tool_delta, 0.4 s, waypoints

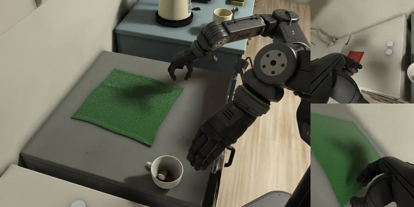R 88 673 846, -5 100 0, -100 -5 6, 28, tips 13 19 104, 20 60 105, 5 60 105, -8 33 56, -18 33 50. L 112 468 362, 0 100 0, 89 0 45, 81, tips 13 10 103, 18 -89 104, 3 -90 105, -11 -90 102, -24 -88 86. Camera 1586, 0 69 72, 100 0 0

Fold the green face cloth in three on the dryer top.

R500498547500499501501t500500500i500500500m500500500r500500500l500500500 L500500500
